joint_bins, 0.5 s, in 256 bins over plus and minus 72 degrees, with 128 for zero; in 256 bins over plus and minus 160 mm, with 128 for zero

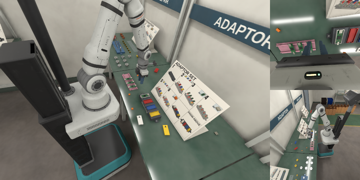R joints -10 21 136 -1 23 22, 413 61 887, 0 -1 -100, -18 -98 1, 29. Torso joints 505. Base. Camera -18 -500 1480, 40 59 -70, 86 -51 7

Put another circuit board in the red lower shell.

100 139 118 128 127 153 68 128 128 128 128
